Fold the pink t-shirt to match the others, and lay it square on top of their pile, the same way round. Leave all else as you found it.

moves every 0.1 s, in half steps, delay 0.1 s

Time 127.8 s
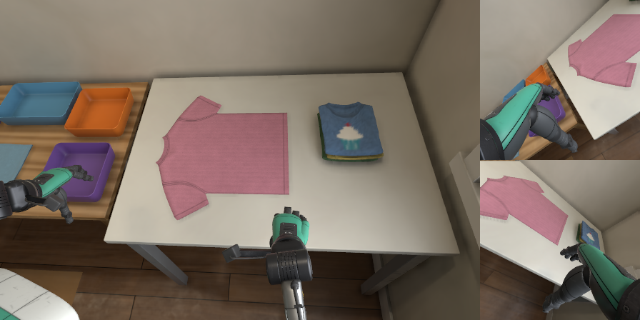C557 R507679307500600500513500599096t515488623i521606624m504606625r487607622l472604602e506635198 L382668335501600499487500401096t515512623i521394624m504394625r487393622l472396602e297645299

hold
B502497500
B508489500
B516478500
B524467500
B530457501
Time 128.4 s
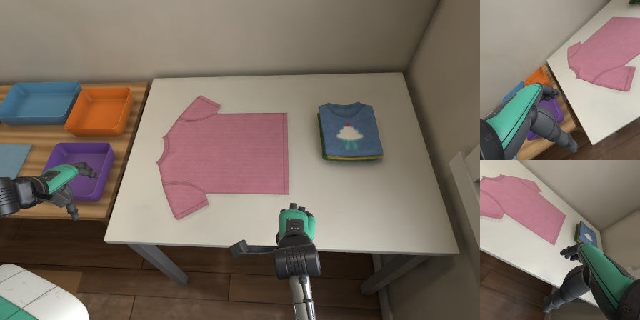C557 R515679311501600500513500599096t515488623i521606624m504606625r487607622l472604602e515635202 L389668339501600500487500401096t515512623i521394624m504394625r487393622l472396602e305645303

B534451501
B537447501
B538446500
B537447501
B534452500
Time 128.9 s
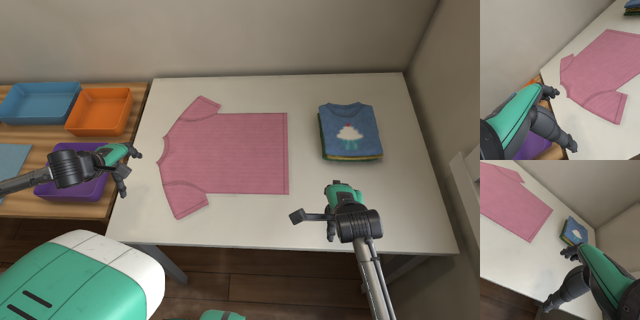C557 R544679326500600500513500599096t515488623i521606624m504606625r487607622l472604602e543635217 L418668354501600499487499401096t515512623i521394624m504394625r487393622l472396602e333645317

B529459500
B522468500
B515479501
B507490500
hold
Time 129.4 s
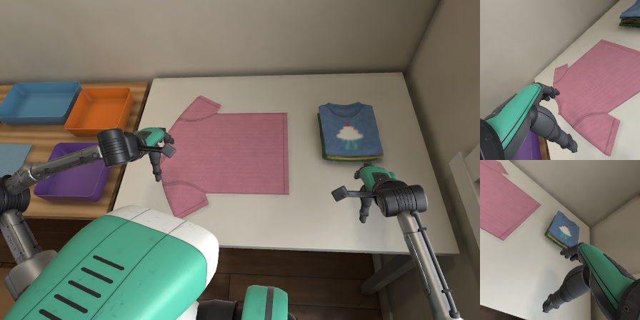C557 R559680334500600500512500599096t515488623i521606624m504606625r487607622l472604602e559635226 L434668363500600499487499401096t515512623i521394624m504394625r487393622l472396602e349645325

hold
hold
hold
R502502501
hold
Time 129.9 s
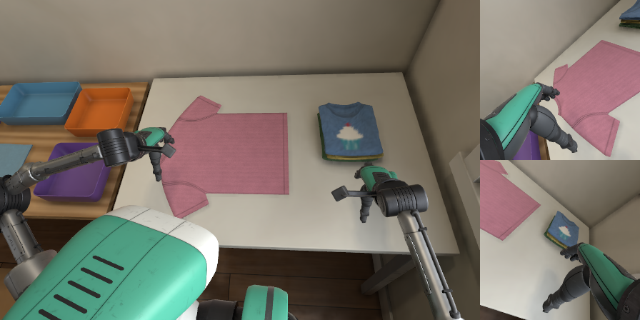C557 R559679334500600500513500599096t515488623i521606624m504606625r487607622l472604602e559635225 L434668362501600499487499401096t515512623i521394624m504394625r487393622l472396602e349645325

hold
hold
hold
R487500508t500502501i500498501m500497500r500497500l500498501 L502506494t500498501i500502501m500503500r500503500l500502501
R474500519t500508501i500492501m500492500r500492500l500494503 L504512491t500492501i500508501m500508500r500508500l500506503
R461502527500498500500t500511501i500489501m500488500r500488500l500492504 L504516486500498500500t500489501i500511501m500512500r500512500l500508504
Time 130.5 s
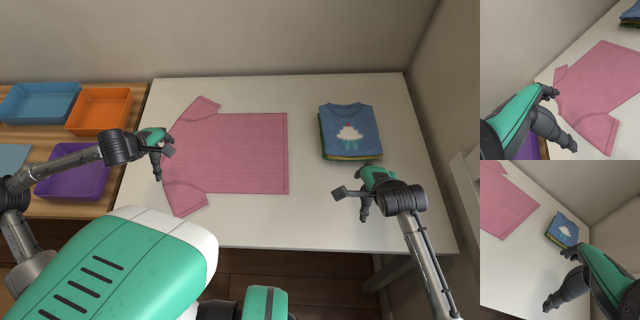C557 R558679334500600500513500599096t515488623i521605624m504606625r487606622l472604603e559635226 L434668362501600499487499401096t515511623i521395624m504394625r488394622l472396603e349645325

R457502529t500512500i500488500m500488500r500488500 L505518484t500488500i500512500m500512500r500512500
R455502533500498500500t500512500i500489500m500488500r500488500l501495502 L507522483500498500500t500488500i500511500m500512500r500512500l500505502
R454504534t500512500i500489500m500488500r500488500l501492503 L508524481500498500500t500488500i500511500m500512500r500512500l501507503
R451506535502498501500t500514500i500488500m500488500r500488500l500488502 L508526481500496500500t500486500i500512500m500512500r500512500l501512503
R449508534502498501500t500512500i500489500m500488500r500488500l500485502e501482542 L508526481t500488500i500511500m500512500r500512500l500515502
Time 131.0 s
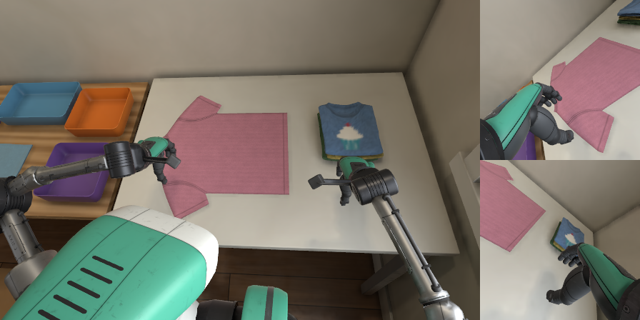C557 R546680343501600499511501599060t515509624i521584626m504584625r488584622l473591608e562633237 L435674357501600499489500401060t515491624i521416626m504416625r488416622l472408608e349647326

R449510534t500503500i500499500m500499500r500495500l500491500 L508528481500498500500t500497500i500501500m500501500r500505500l500509500
R448512535500498500500t501512498i500494499m500497499r500496500l500494500 L505530482500498500500t500488498i500506499m500503499r500504500l500507499
R449514534t500501500i500496500m500496500l500498500 L505532484500496500500t500499500i500504500m500504500l500500499
R450514532502496501500i500499500m500499500l500498500 L505534484i500501500m500501500r500502500l500502500
R451516530t500508499i500494500m500497500 L505534484500498500500t501491499i500506500m500503500
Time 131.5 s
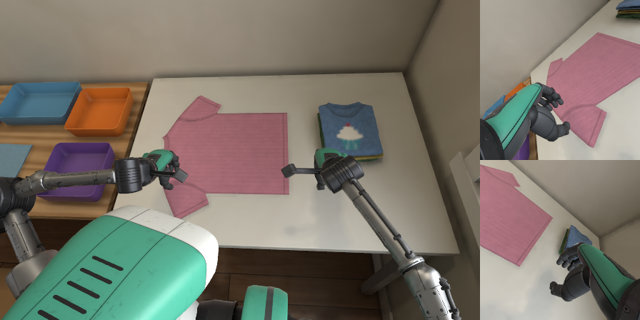C557 R533683352501600499510501600039t515521624i521574625m504575625r488575622l472577609e560626249 L437682353500600500492500400039t515479624i521426625m504425625r488425622l473422609e350649328

R453518529t499500500i500499500m500499500 L504534486502498501500t500499500i500501500m500501500
R456520526500498500500t500505500i500496500m500497500 L503534488t500495500i500504500m500503500e505504503
R459522523t500496501i500502500m500499500 L504534491500498500500t499505501i500498500m500501500e503502502
R461522520502498501500 L503534492
R463524516502498501500 L502534494
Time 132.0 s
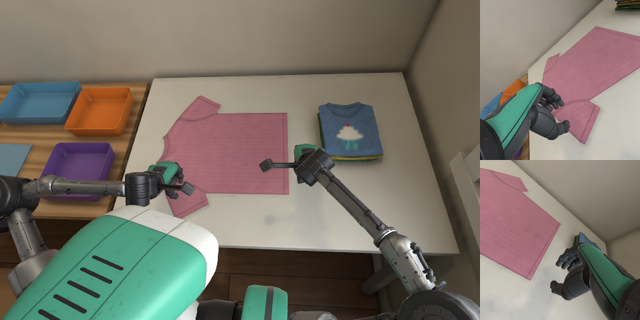C557 R523688358501600499508501600033t515524624i521571625m504573625r488575622l472576609e556621258 L438690350500600500493500400033t515476624i521429625m504427625r488426622l473424609e351650328

R467524514502498501500t500498500e499500535 L500534493
R470528514e500504536 L500532493
R473534511e503510535 L502532494
R477540509e503514535 L502530494
R480540508e504514531 L501528496
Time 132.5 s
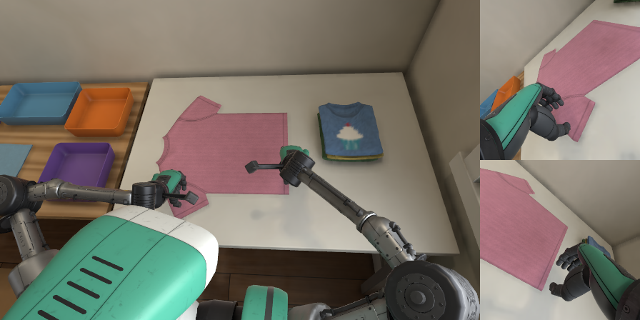C557 R514695362500600500506500600038t515520624i521573625m504573625r488575622l472576609e554620267 L438699349500600500494500400038t515479625i521427625m504427625r488426622l473424609e351653329

R484540506e505516529 L501526498
R485538505e509520527 L501522498
R488530504e507516522 L501518498
R494518501
L498504499
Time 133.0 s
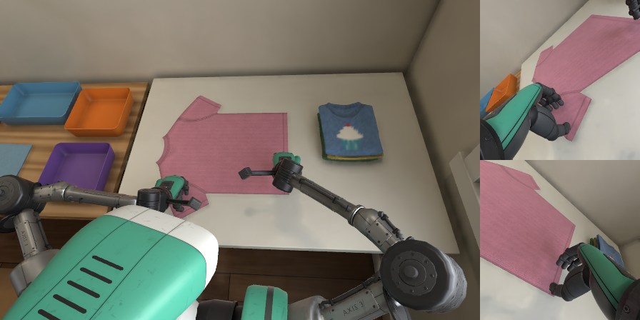C557 R510705363500600500507500600038t515520624i521573625m504573625r488575622l472576609e556624275 L439705348500600500494500400038t515479625i521427625m504427625r488426622l473424609e351656330

hold
hold
R500500500
R500504500 L500504500
R500512500 L499512502
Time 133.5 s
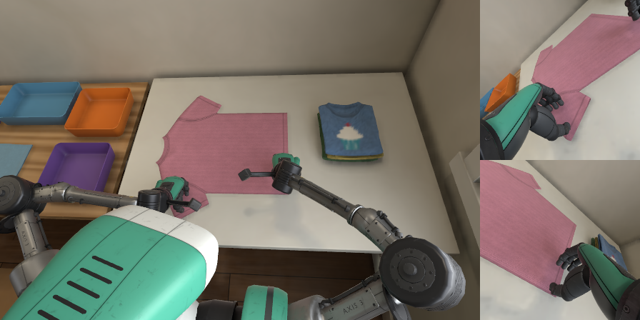C557 R510706363500600500506500600038t515520624i521573625m504573625r488575622l472576609e556625275 L438706348500600500494500400038t515479625i521427625m504427625r488426622l473424609e351656330

R500518500 L499518502
R500520500 L498518503
R498516499 L499516502
R498512499 L499512502
R498508499 L498508499
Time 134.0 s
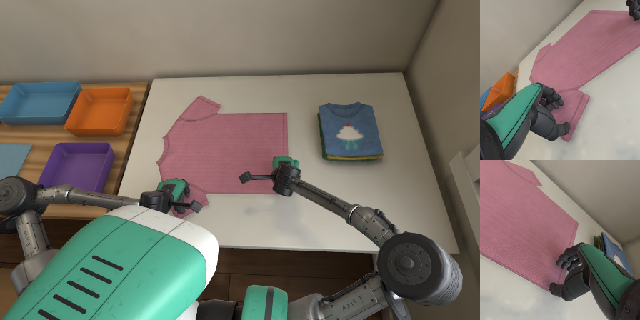C557 R510710363500600500507500600038t515520624i521573625m504573625r488575622l472576609e556625277 L438710349500600500494500400038t515479625i521427625m504427625r488426622l473424609e351658330

R500506500 L498506499
R501506498 L500506500
R501506498 L500506500
R500506500 L500506500
R500506500 L500506500
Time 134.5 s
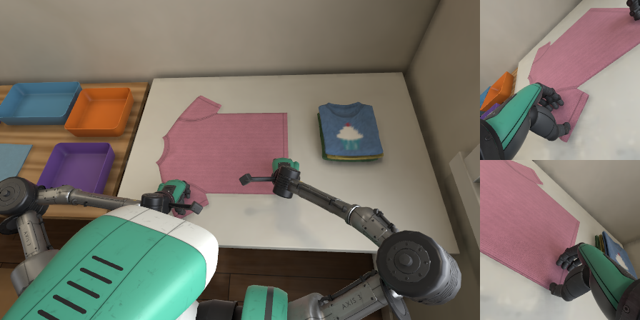C557 R510712363500600500507500600038t515520624i521573625m504573625r488575622l472576609e556626278 L438712349500600500494500400038t515479625i521427625m504427625r488426622l473424609e350659330

R500506500 L500506500
R500508500m500501500 L501506498
R500508500 L501506498
Ri500501500m500501501 L500508500
Rm500501501 Lm500499500
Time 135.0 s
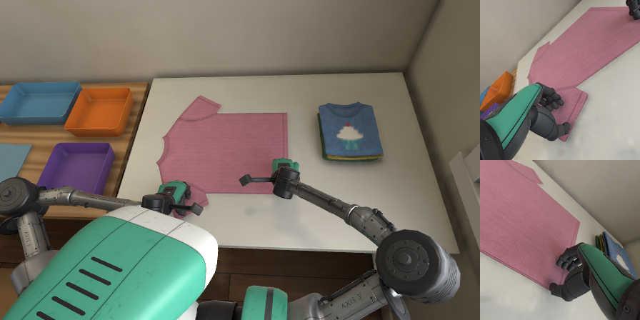C557 R510712363500600501506499600038t515520624i521573625m504573625r488575622l472576609e556626278 L438713348500600500494500400038t514479624i521427625m504427625r488426622l473424609e351659330

Lt501501500
Rm500502501
Rt500501500i500501501 Lt501502500
hold
Rt500503500i500499500m500498500r500497500l500497500 Lt501498500i500502500m500502500r500503500l500503500
Rt500505500i500494500m500496500r500495500l500495500 L501506503t501496500i500504500m500504500r500505500l500505500
R501506503m500495500r500495500l500495500 L499506504r500505500l500505500
R501506506t500505500i500495500m500496500r500495500l500495500 L500506507t500496500i500504500m500504500r500505500l500505500
R501506506t500504500i500494500m500496500r500495500l500495500 L500504507t500496500i500504500m500504500r500505500l500505500
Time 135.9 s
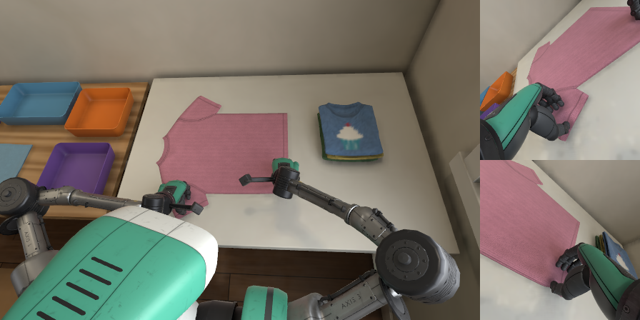C557 R510712364500600501506499600030t515524624i521568626m504569625r488569622l472571609e556626278 L438713349500600500494500400032t515477624i521430625m504430625r488431622l473429609e351660330

R501506506t500504500i500494500m500496500r500495500l500495500 Li500504500m500504500r500505500l500505500
R501506506t500505500i500494500m500496501r500495500l500495500 L499506504t501496500i500504500m500504500r500505500l500505500
R501506506t500505500i500494500m500496501r500495500l500495500 L500506507t501496500i500504500m500504500r500505500l500505500
R501508506t500505500i500494500m500495500r500495500l500495500 L500504507t500496500i500504500m500504500r500505500l500505500
R501508506t500505500i500493500m500495500r500495500l500495500 L500506507t500496500i500504500m500504500r500505500l500505500
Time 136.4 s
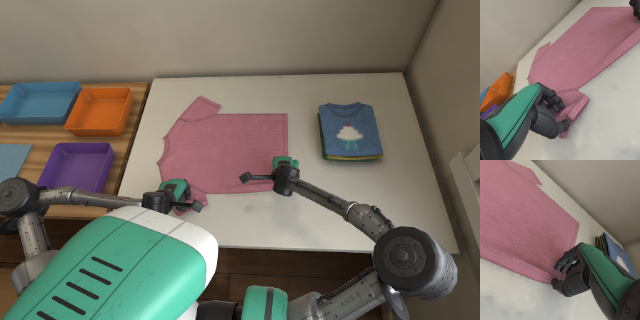C557 R510712366500600501506499600014t515531625i521560626m504561625r488560622l472562609e555626280 L438713351500600500494500400020t515472624i521437625m504437625r488440622l472438609e351660330

Rt500505500i500493500m500495500r500494500l500495500 L500506507t500496500i500504500m500504500r500505500l500505500
R501506503t500505500i500493499m500495500r500494500l501495500 Lt500495500i500504500m500504500r500505500l500505500
R502508504t500506500i500492499m500495500r500494500l501495500 L499504504t501495500i500504500m500504500r500505500l500505500
Rt500507500i500493499m500495500r500494500l500495500 L499506504t501495500i500504500m500504500r500506500l500505500
R502508501t500503499m500495500r500494500l500495500 Lt501495500i500504500m500504500r500506500l500505500
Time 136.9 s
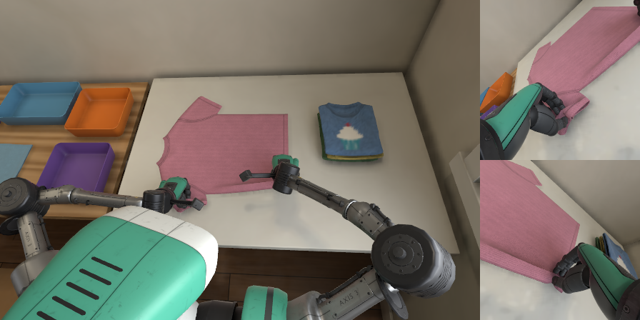C557 R510712367500600501506499600003t515534626i521552626m504554626r487551622l472554609e555626281 L438713352500600500494500400008t515466624i521443625m504443625r488448622l472446609e351660330

R502508501m500494500l500495500 Lt500495500i500504500m500504500r500505500l500505500
Ri500498499m500494499 Lt500495500i500504500m500504500
Rt501513497i500496499m500499499 Lt500495500i500505500m500504500
R501506498t503524492i499491496m500498497 Lt500494500i500505500m500505500
Rt504534486i498486493m501495496 L500506500t500498500i500506499m500505500
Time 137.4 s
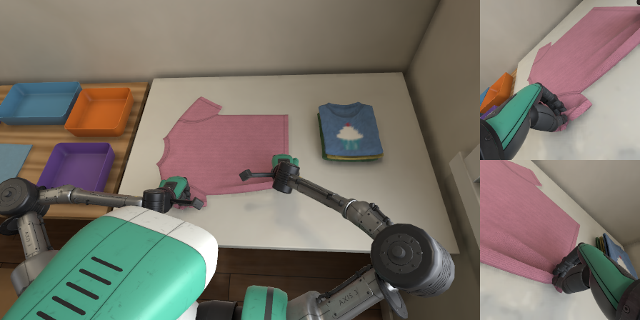C557 R510712367500600500506500600000t514536625i521550625m504550625r488547622l472549609e554626281 L438713352500600500494500400000t515462625i521448626m504448626r488453622l472451609e351660330

R502506501t505534485i498483492m501493496 L500506500t500496499i500505499m500503500
Rt505533485 Lt501484495i499509497m500504498
Lt503472489i498514494m500506496
Lt504465484i498518492m501508495
Li499519491
Lt505466484
hold
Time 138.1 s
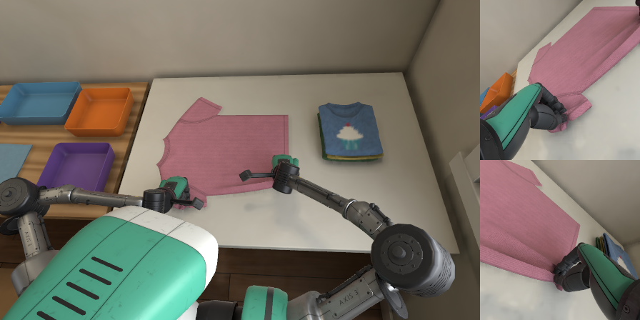C557 R510712367500600500506500600000t513538625i520551626m504551625r488547622l472549609e554626281 L438713352500600500494500400000t514461625i521448626m504449626r488453622l472451609e351660331

R503504502498500499500 L500504500
R504496505496500499500e501504503 L501496503
R505488508493500500500e502506504 L500486507497500501500
R502482511490500501500e504508505 L501476510
R502476511488500500500e499504509 L500470512494498501500
R501478510487500501500 L500468514
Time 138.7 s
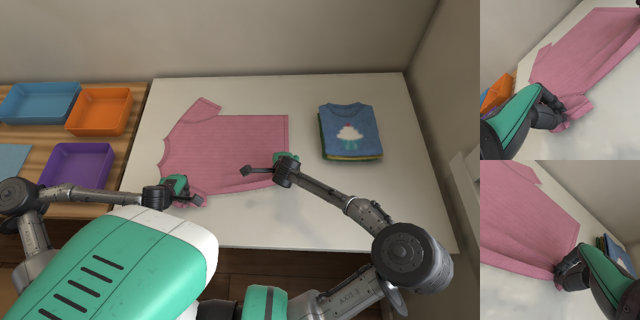C557 R511710368500600496506504600000t513538625i520551626m504551625r488547622l472549609e555627281 L438710353500600499494499400000t515460625i521447626m505449626r488453622l472451609e351659330

R501480513487500501500 L502466518494500501500
R500484514486500500500 L501464520493500500500
R500484514486500500500e493506522 L502464523493500500500
R500484514484500502500e497514522 L501462527493500500500
R501488513484500502500e496514524 L502464530492500502500
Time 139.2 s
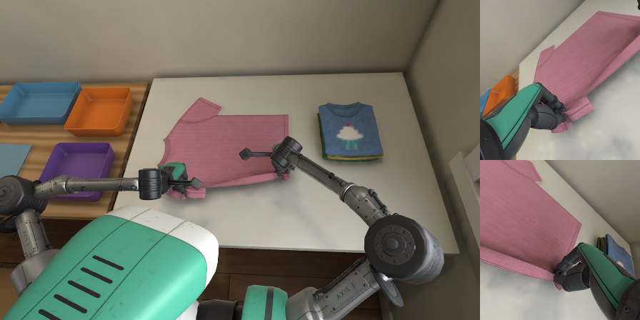C557 R511705371500599483506517598000t513539625i520551626m504551625r488547622l472549609e553628286 L439701358500600493494493400000t515460625i521447626m505449626r488453622l472451609e352655331

R501490513484500502500e492512526 L503466533490500501500
R500490514484500502500e492512526 L503468535490500501500
R501492513484500502500e491514528 L501474534490500501500
R501492513486500500500e491514528 L501476534490500501500
R501494510486500500500e490514527 L503480535490500501500
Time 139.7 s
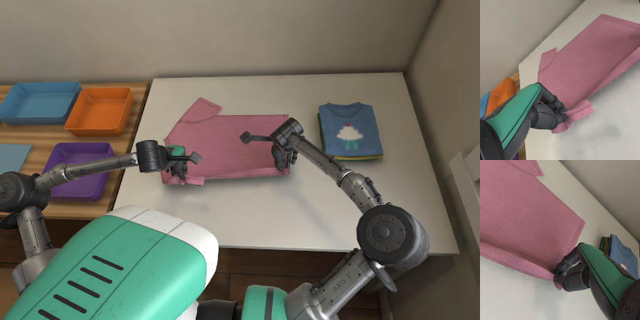C557 R511702374498595469506531595000t513539625i520551626m504551625r488547622l472549609e551631293 L439693366499599484494484401000t515460625i521447626m505449626r488453622l472451609e355653332

R501494510486498500500e490514527 L503480535491500499500
R501496510487500501500e491516525 L503486533491500499500
R501494510489500502500e493516522 L501486532493500500500
R498498506490500501500e492514519 L501492527492500502500
R498498506493500500500 L501494524494500501500
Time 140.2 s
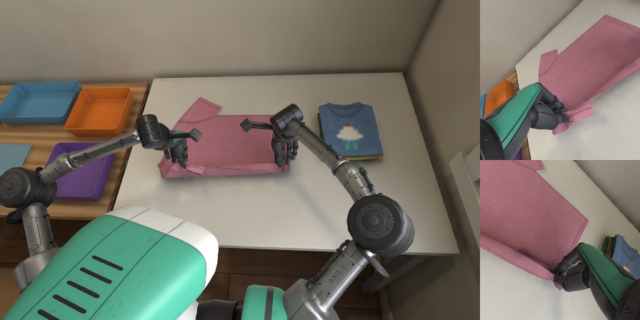C557 R511701376498591458506542591000t513539625i520551626m504551625r488547622l472549609e549635299 L440689375499597476494476403000t515461625i521447626m505449626r488453622l472451609e360652334

R499498504496500499500 L500496514
hold
hold
R499500497
hold
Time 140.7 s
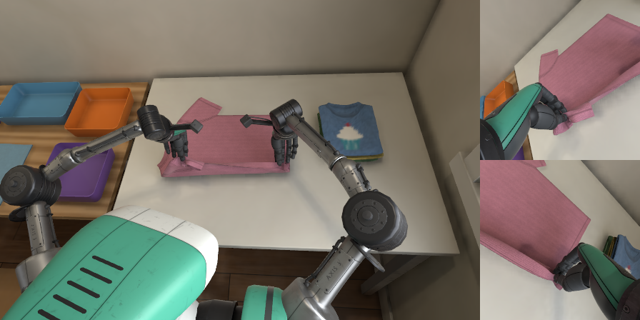C557 R511700377498590456506544590000t513539625i520551626m504551625r488547622l472549609e548635300 L440688377498597474494474404000t515461625i521447626m505449626r488453622l472451609e361652335

hold
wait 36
L502500501
R502500501499500502500e502508504 L502500508497500501500
R501500503497500501500e502514508 L502502516494500501500
R501502506496500499500e501520513 L502504523493500500500
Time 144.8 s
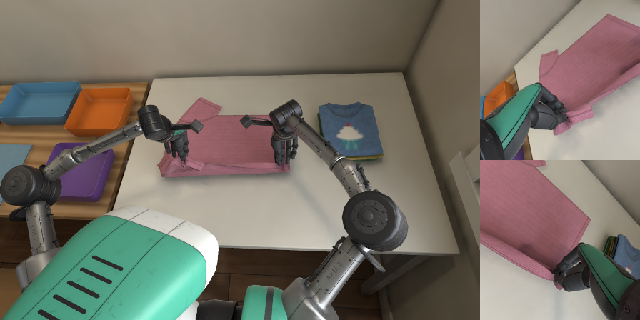C557 R511701377497589455505545589000t513539625i520551626m504551625r488547622l472549609e548637301 L440688378498596473495473404000t515461625i521447626m505449626r488453622l472451609e362652335

R501502506494500501500e500518512 L503506528491500499500
R501504506494500501500 L502506530490500501500
R501504503493500500500 L504510531490500501500
R499504504493500500500 L503512533490500501500
R499504504493500500500e494514513 L503514533490500501500
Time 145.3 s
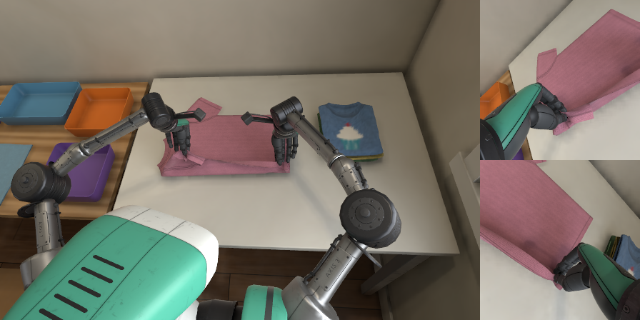C557 R511701378497587451505549587000t513539625i520551626m504551625r488547622l472549609e547639304 L441690386498594465495465407000t515461625i521447626m505449625r488453622l472451609e368653338

R501506503493500500500e498518511 L503518533490500501500
R501508503494500501500e498520513 L503520533490500501500
R501508503493500500500 L504524531488500500500
R502508501493500500500 L502526530488500500500
R500508500493500500500 L501528527490500501500
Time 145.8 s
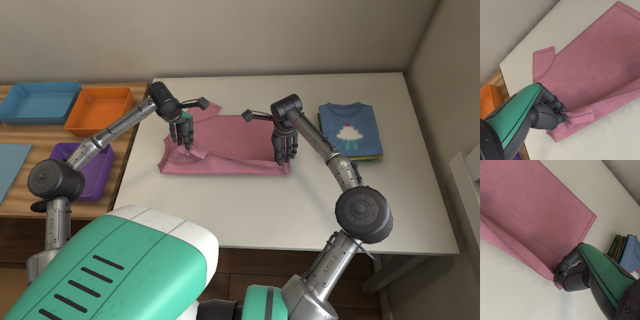C557 R511703379497584446505555584000t513539625i520551626m504551625r488547622l472549609e545643307 L441695393497589455494455411000t515461625i521448626m505449625r488453622l472451609e376656340

R500510500494500501500 L502530523492498502500
R500510500493500500500 L502530518492498502500
R502510501493500500500 L502528516493500500500
R500510500494500501500 L501528513493500500500
R500510500494500501500 L501526510494500501500
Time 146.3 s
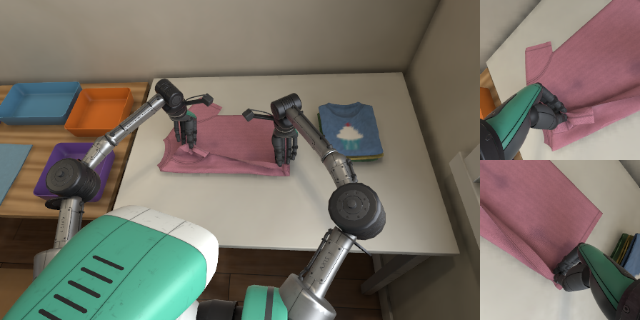C557 R512706379497580441505560580000t513539625i520551626m504551625r488547622l472549609e543645309 L441703398497585448495448415000t515461625i521448626m505449625r488453622l472451609e383660342

R501508498 L500522507
R501508498496500499500 L499520504497500501500
L499512502
R500502500
hold
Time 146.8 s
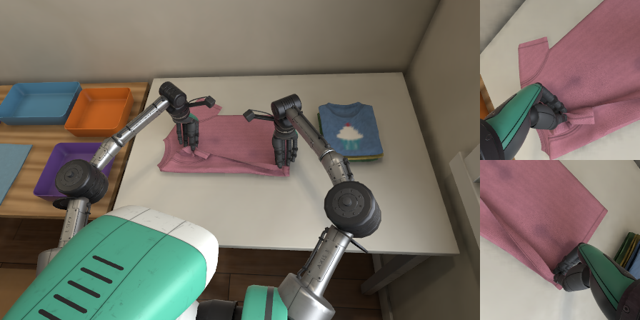C557 R512708379496578438505562578000t513539625i520551626m504551625r488547622l472549609e542646311 L441708400497584445496445416000t514461625i521448626m505449625r488453622l472451609e385662342

L500498500
Le501492498
hold
hold
hold
